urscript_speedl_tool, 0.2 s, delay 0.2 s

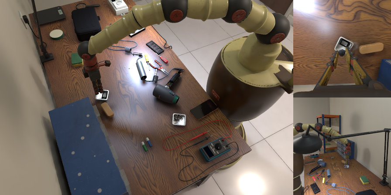R -257 949 709, -1 100 0, 44 0 -90, 26. Camera 1020, 1 82 57, 100 -1 0

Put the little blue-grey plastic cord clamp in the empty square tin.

speedl(in_tool([-0.002, -0.001, 0.002, 0.00, 0.00, 0.00]), a=5)
rq_move(224)
